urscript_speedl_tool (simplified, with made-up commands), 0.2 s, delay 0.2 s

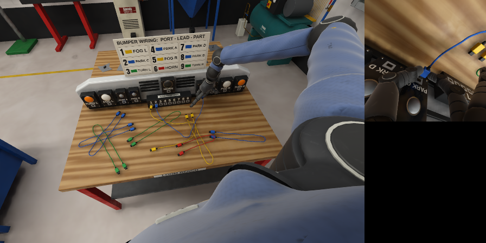R 148 814 839, -11 97 23, -78 6 -62, 65, tips 0 -16 175, 15 126 155, -15 17 178. Base. Head -30 53. Camera 1749, 0 80 60, 100 0 0

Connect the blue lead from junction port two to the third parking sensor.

speedl(in_tool([-0.002, -0.002, -0.002, 0.00, 0.00, 0.00]), a=5)
rq_move(173)
set_thumb([0.000, 0.000, 0.000])
set_index([0.000, 0.000, 0.000])
set_middle([0.000, 0.000, 0.000])
set_base([0.000, 0.000, 0.00])
set_head([0.00, 0.00])
